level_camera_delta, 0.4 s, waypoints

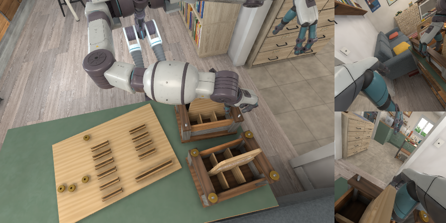R 257 629 364, 0 100 4, 99 0 16, 50, tips 21 23 153, 34 93 155, 9 93 154. L 478 477 605, 1 100 0, -34 0 94, 119, tips 21 14 152, 30 -130 154, 6 -130 154. Camera 1523, -6 86 50, 100 7 0

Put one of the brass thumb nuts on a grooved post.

R497466498500500500499t501501500i500500500m500500500 L500500500
